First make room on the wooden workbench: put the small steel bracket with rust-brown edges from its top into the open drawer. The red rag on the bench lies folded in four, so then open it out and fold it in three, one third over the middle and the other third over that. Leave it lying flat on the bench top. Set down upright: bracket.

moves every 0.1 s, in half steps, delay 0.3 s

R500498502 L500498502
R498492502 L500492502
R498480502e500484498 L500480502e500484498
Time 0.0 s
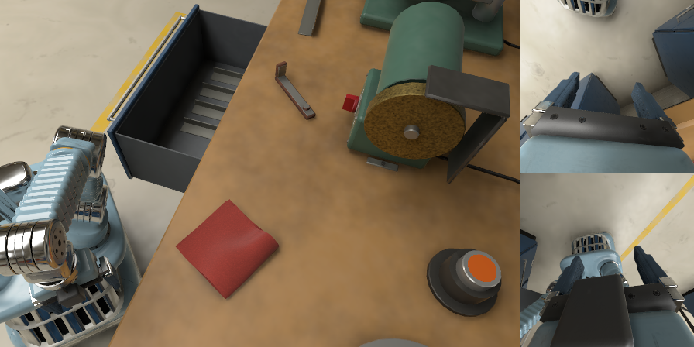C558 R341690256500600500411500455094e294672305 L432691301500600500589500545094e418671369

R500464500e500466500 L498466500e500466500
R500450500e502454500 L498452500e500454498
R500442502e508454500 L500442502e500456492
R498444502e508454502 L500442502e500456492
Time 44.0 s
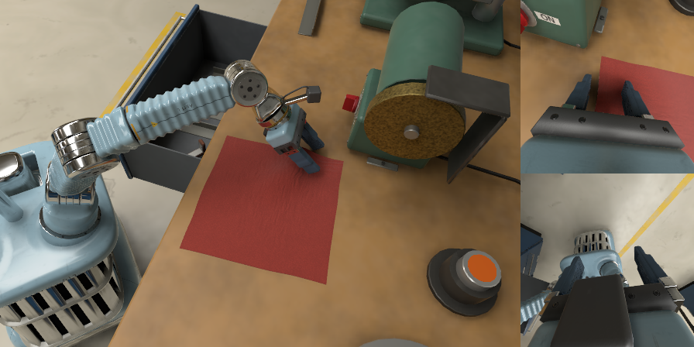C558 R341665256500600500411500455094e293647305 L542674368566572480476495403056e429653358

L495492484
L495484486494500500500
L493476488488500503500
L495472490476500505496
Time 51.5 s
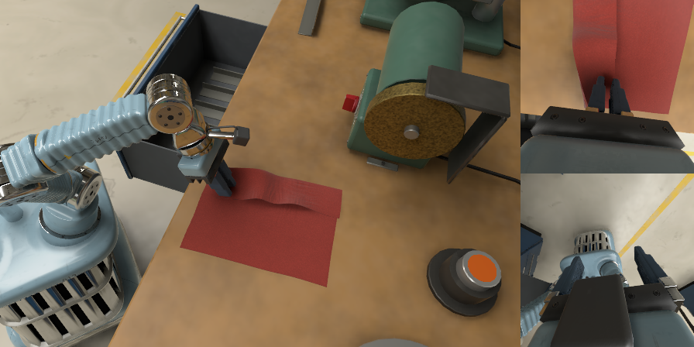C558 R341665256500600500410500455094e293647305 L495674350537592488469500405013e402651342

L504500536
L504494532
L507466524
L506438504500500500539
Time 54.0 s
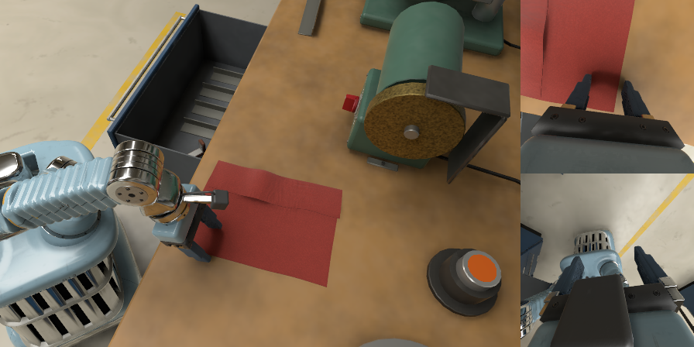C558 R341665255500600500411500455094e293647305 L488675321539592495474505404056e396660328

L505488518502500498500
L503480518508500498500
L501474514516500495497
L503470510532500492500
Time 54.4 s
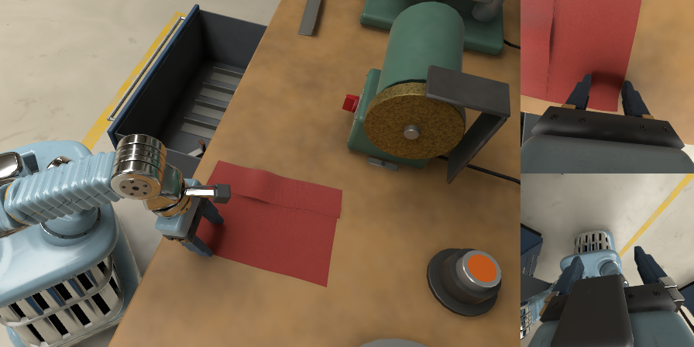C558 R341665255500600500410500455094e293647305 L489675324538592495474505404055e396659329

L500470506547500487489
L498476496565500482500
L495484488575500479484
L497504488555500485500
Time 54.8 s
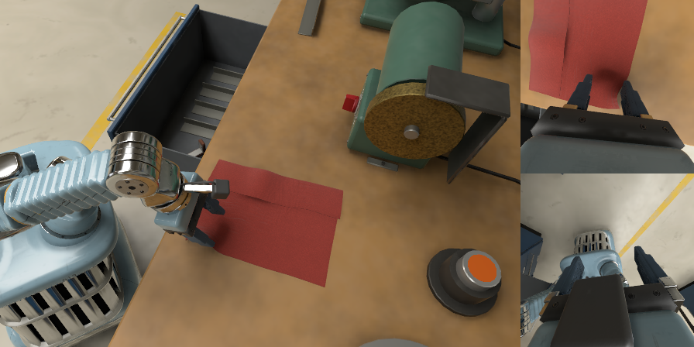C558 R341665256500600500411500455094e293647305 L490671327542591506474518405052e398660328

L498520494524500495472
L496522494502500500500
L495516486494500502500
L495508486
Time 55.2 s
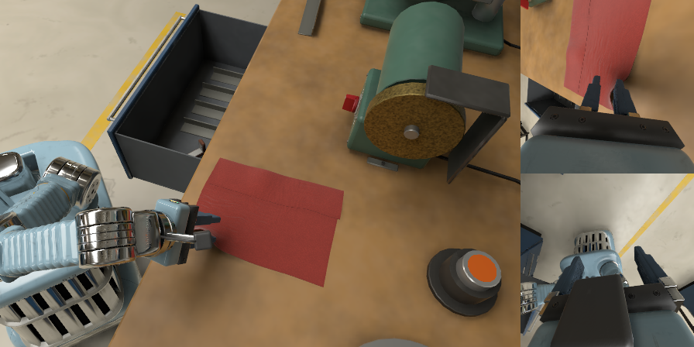C558 R341665255500600500411500455094e293647305 L489669325552574543479560423026e396672316

L498500496496500500500
hold
hold
L502490508455500513500
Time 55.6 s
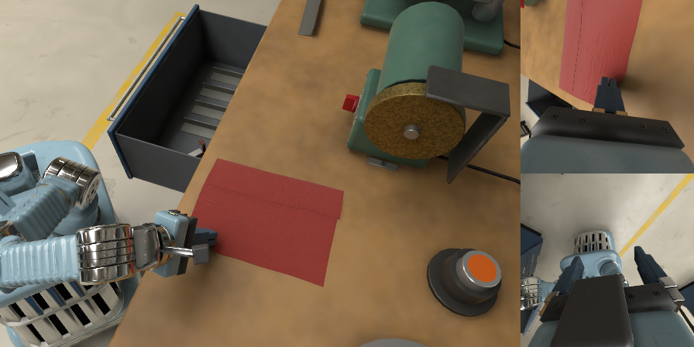C558 R341665255500600500410500455094e293647305 L488672323552574543479560423002e395674314

L505480516409500523500
L506474528382500531500
L504476526382500531500
L506470530386500531500
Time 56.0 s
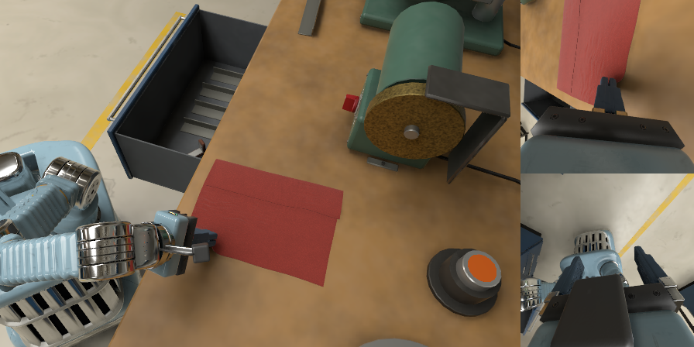C558 R341665255500600500411500455094e293647305 L489672322550579535478551417002e395671317

L508460536397500526500
L513444545429500518500
L513432553466500508500
L516434569504500500500
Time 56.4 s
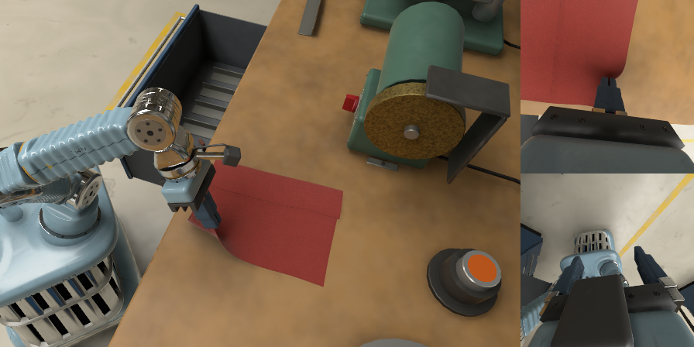C558 R341665256500600500410500455094e293647305 L490667328530588463475469408002e400650344

L521446589524500495500
L526466603522500493500
L526486607512500495500
L524508599502500500500
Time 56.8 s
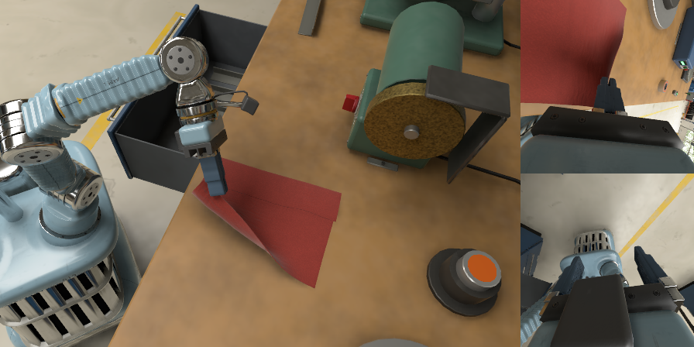C558 R341665256500600500411500455094e294647305 L493655339524575439479442421002e408645361

L521524581498500500500
L514534563496500500500
L509538548496500500500
L506548526488500503500
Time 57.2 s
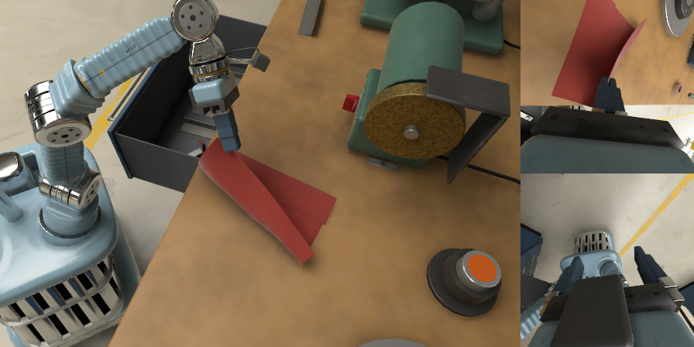C558 R341665256500600500411500455094e293647305 L499652359526580446477451416002e417645373

L500556506482500505500
L493554484484500505500e483496485
L488544471488500503500
L491524477
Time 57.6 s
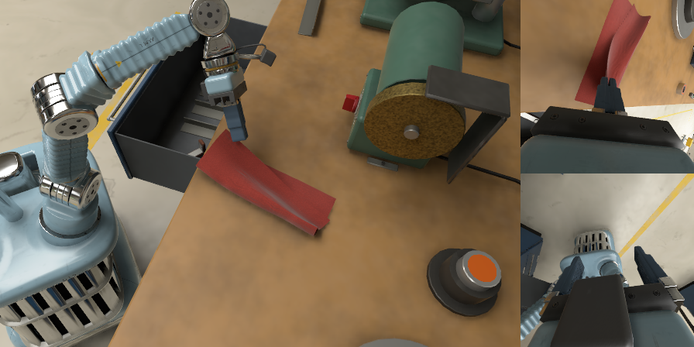C558 R341665256500600500410500455094e293647305 L501661369525578442478446419002e418645376

L496508492
hold
hold
hold
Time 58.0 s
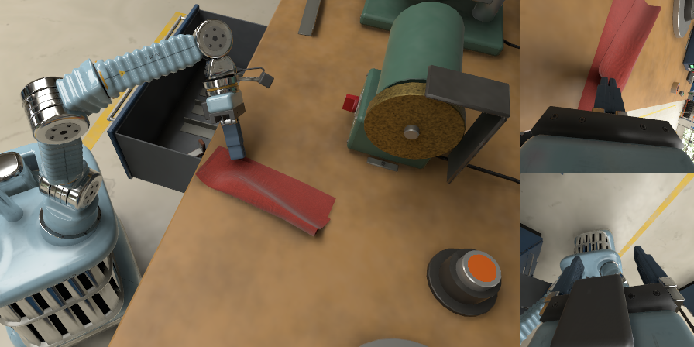C558 R341665256500600500411500455094e294647305 L500670365523573435479439424002e415644372

hold
hold
L496496500
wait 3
L497498514
L498498530
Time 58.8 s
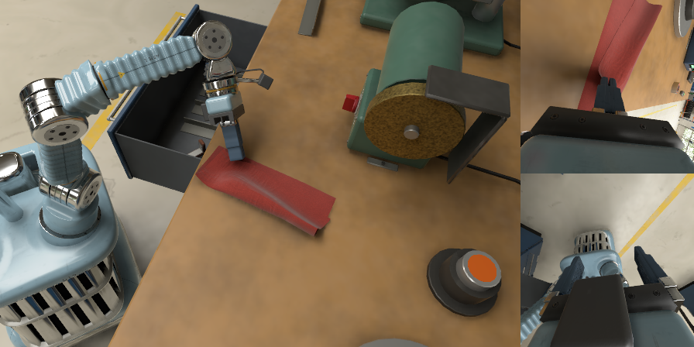C558 R341665256500600500410500455094e293647305 L500671365523573436479439424002e415644372

L496498540
L496498538
L497498524
hold
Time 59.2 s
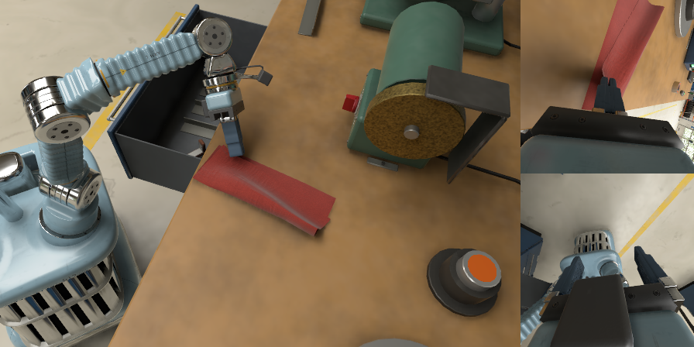C558 R341665256500600500411500455094e294647305 L500671369523573435479439424002e415644373

hold
hold
L501498514504500500530
L504502528506500500532
L503498524506500498500
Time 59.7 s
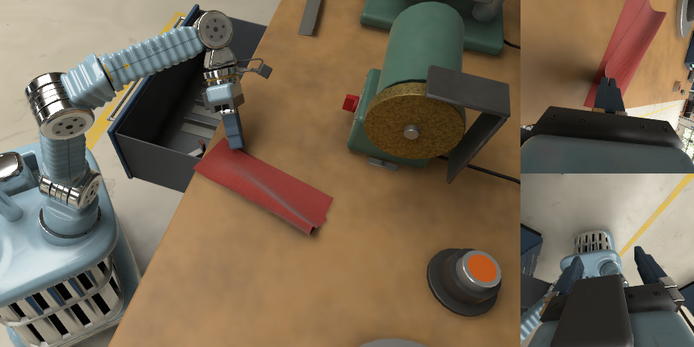C558 R341665256500600500410500455094e293647305 L500671373523573435479439424002e417645375

L501490512508500498522
L503472514516498493500
L509460517523498485512
L527460484532506474500
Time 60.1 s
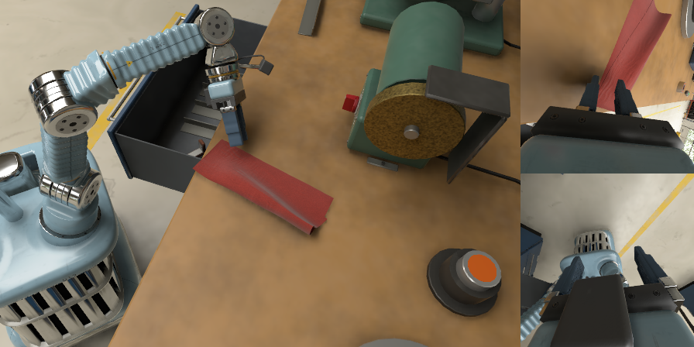C558 R341665256500600500411500455094e294647305 L501671376523575438479441422034e418645377

L549468441540518464512e494502464
L561476416544524459500
L563478414542524459510
L563482412530520464500
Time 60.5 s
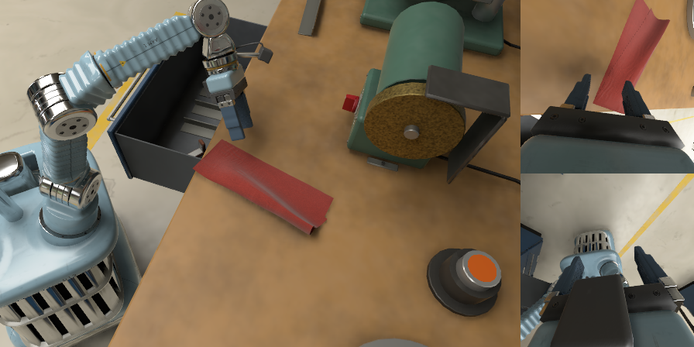C558 R341665256500600500410500455094e293647305 L503665377531581450473457414057e417645374

L563488410516514469507
L563498408498506474500
L562504406485502479507
L558508406479500483500
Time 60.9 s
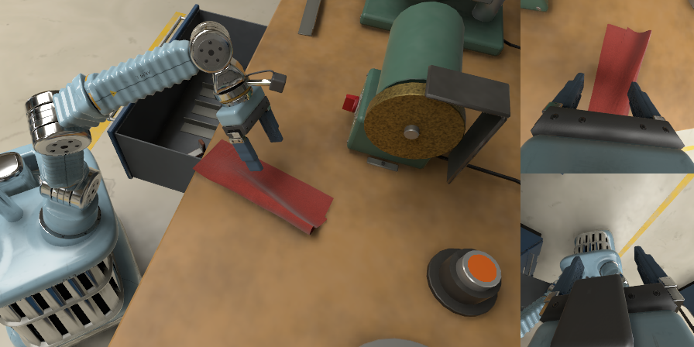C558 R341665256500600500411500455094e294647305 L516662360546582466451492413079e418647366

L555510415479498483500
L535506442485498489500
L513500477
hold
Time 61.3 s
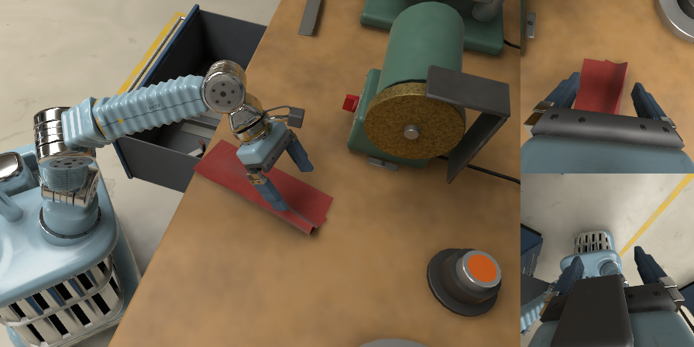C558 R341665256500600500410500455094e293647305 L528662343556574462448495415093e422649359

hold
hold
L498514500
L498532500
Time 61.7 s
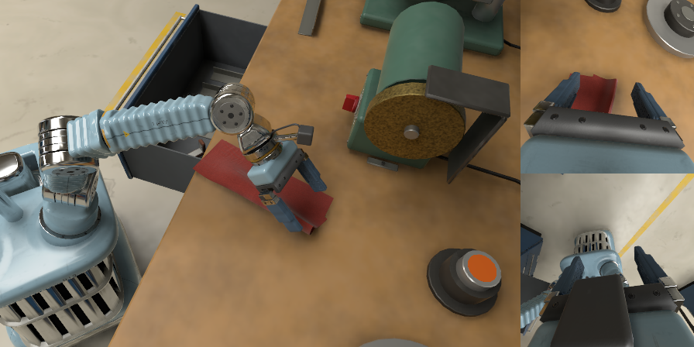C558 R341665256500600500411500455094e293647305 L534664333560567457448492415093e423651357

L498540500e486494499
L496536500
L492522494
L487506489
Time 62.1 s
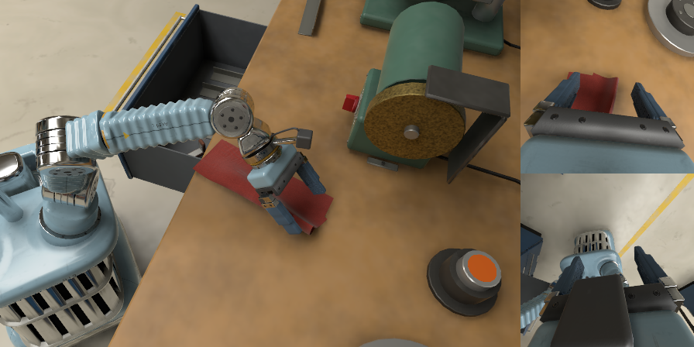C558 R341665256500600500410500455094e293647305 L534667333560567457448491415093e422650356

L487498487
L489496489
L491492490
L491488489500500500497
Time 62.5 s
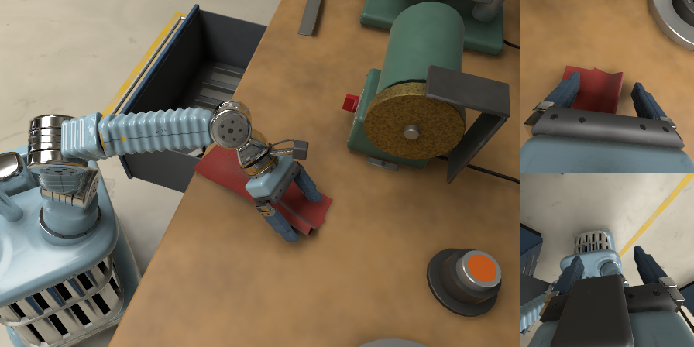C558 R341665256500600500410500455094e293647305 L533673332560567457448491415093e419649356

L491482490496500502500
L492476494490500505483
L496470502477500513500
L500468508463500522483
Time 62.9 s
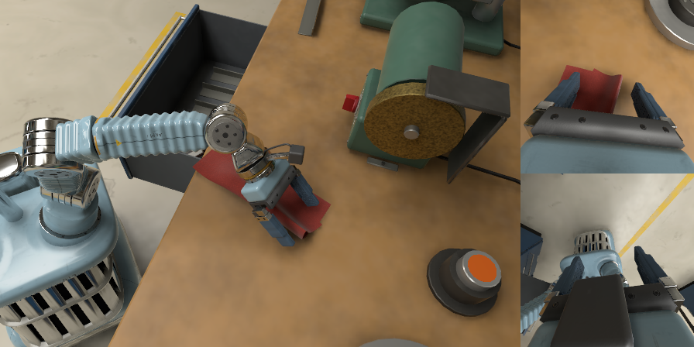C558 R341665256500600500411500455094e293647305 L531672329560567457449492415093e417649354

L507474518454500529500
L511484521452500529480
L511492523457500525500
L509500521467500518481
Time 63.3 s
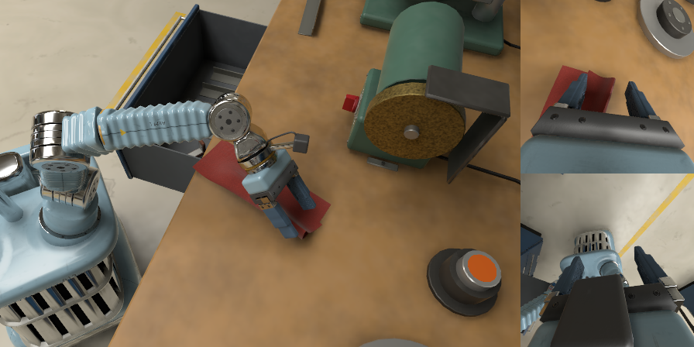C558 R341665256500600500411500455094e293647305 L530667329554565447450474417062e421649360

L503512514479502509500
L501524510490500505472
L503522510500500500500
L507514516506500498500
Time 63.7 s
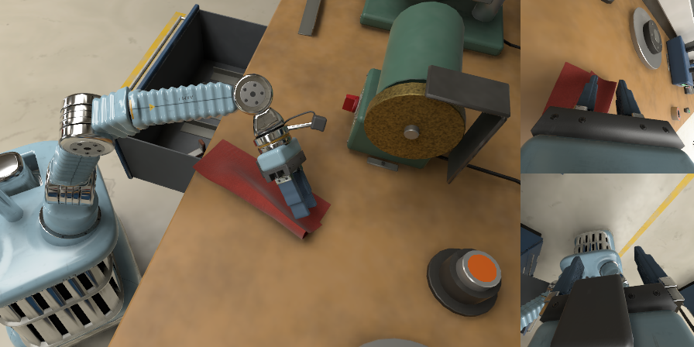C558 R341665256500600500410500455094e293647305 L533666333544556429458443429028e429650370

L505506514
L500500506502500498500
hold
hold
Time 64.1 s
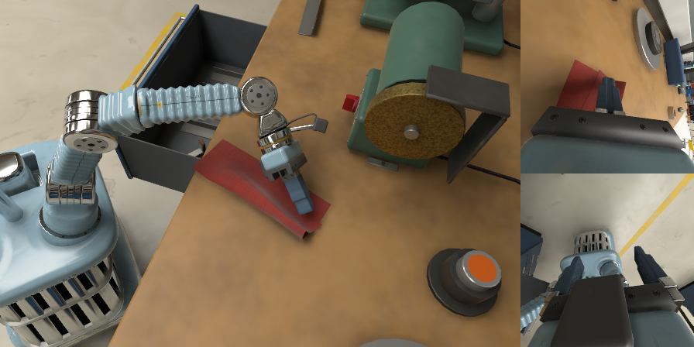C558 R341665256500600500411500455094e293647305 L534670335542554427459440431000e430651371

hold
L498482504506502498522
L498470504512506493540
L496468498521504487540
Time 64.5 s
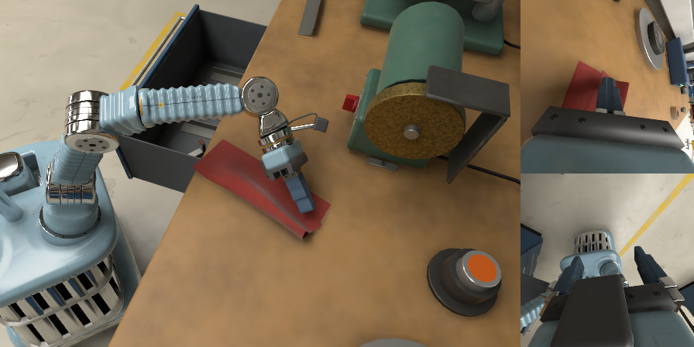C558 R341665256500600500411500455094e293647305 L535671336543554428458441431000e430651371

L493472488529502480540
L487480481535500476540
L485492477539500476540
L480506475537500476535
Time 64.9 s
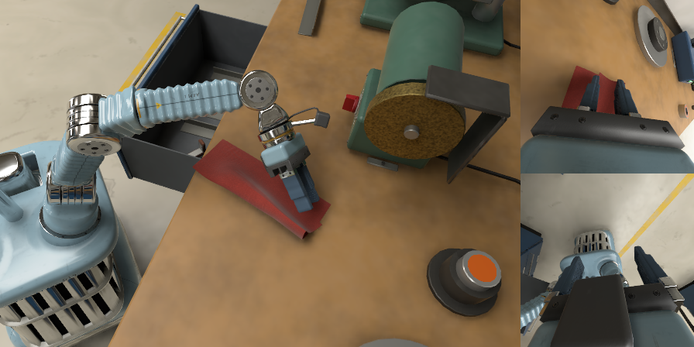C558 R341665256500600500410500455094e293647305 L534666336545559433453452426036e431651370

L482516475533500478500
L487524483529500482500
L492532492523500487500
L496528500513500491500
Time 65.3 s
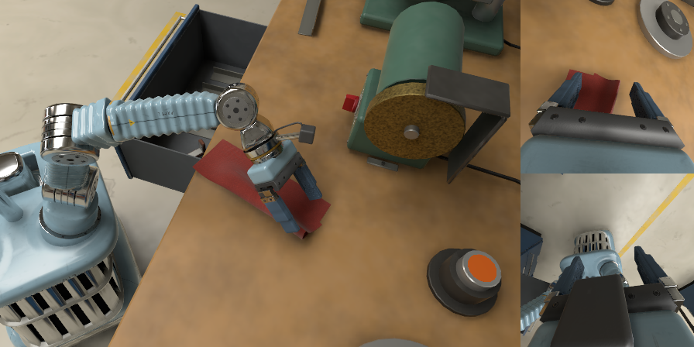C558 R341665256500600500411500455094e293647305 L532667331556566449447481418093e423649362

L496518502508500496500
L498508502
hold
hold
